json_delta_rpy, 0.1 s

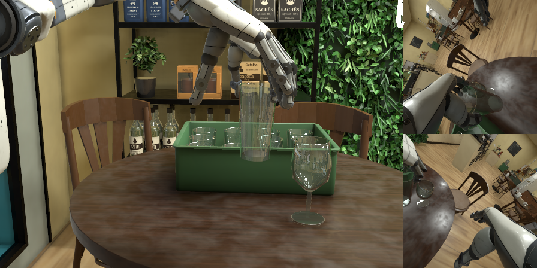R 440 53 1024, 0 0 -100, 100 0 0, 96, tips 15 -12 123, 21 106 124, 4 106 125, -13 107 122, -28 104 102. L 473 289 997, 14 20 -97, -83 56 0, 63, tips 16 -8 125, 21 -86 126, 4 -87 126, -12 -81 122, -28 -82 109. Camera 433 -523 1109, -8 97 -23, 100 8 0

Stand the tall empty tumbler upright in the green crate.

{"left": {"position": {"x": 5.8, "y": 19.9, "z": 5.9}, "rotation": {"roll": -0.1, "pitch": 0.0, "yaw": 2.2}, "grip": 0.50}}
